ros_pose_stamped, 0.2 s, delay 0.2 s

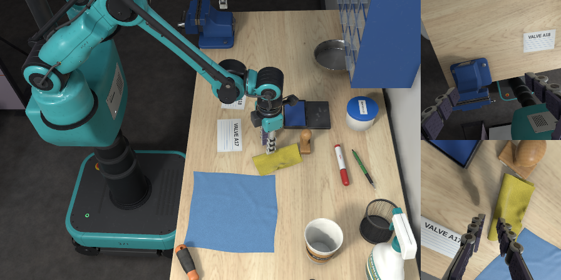R 615 -224 43, 0 0 -100, 39 -92 0, 25. L 475 219 241, 0 0 -100, 0 -100 0, 116. Camera 599 -1018 1134, -11 59 -80, 99 8 -9
right_pose: {position: {x: 0.6146, y: -0.2241, z: 0.0433}, orientation: {x: 0.980, y: 0.198, z: -0.002, w: 0.002}}
right_gripper: {position: 0.0247}
left_pose: {position: {x: 0.4748, y: 0.2195, z: 0.2414}, orientation: {x: -1.000, y: 0.000, z: 0.000, w: 0.000}}
left_gripper: {position: 0.1160}

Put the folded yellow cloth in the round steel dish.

right_pose: {position: {x: 0.6348, y: -0.2253, z: 0.0444}, orientation: {x: 0.980, y: 0.198, z: -0.001, w: 0.002}}
left_pose: {position: {x: 0.4751, y: 0.2194, z: 0.2412}, orientation: {x: -1.000, y: 0.000, z: 0.000, w: 0.000}}
